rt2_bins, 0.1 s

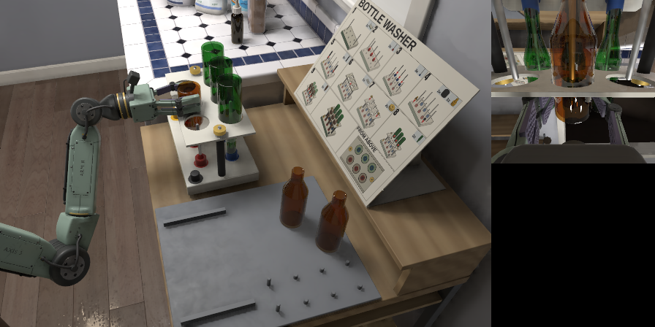R 798 238 999, 100 1 1, -1 100 0, 68. Base. Camera 689 -602 1582, 21 68 -70, 96 -28 1

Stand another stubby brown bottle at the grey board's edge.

0 128 128 136 128 128 128 110 128 128 128
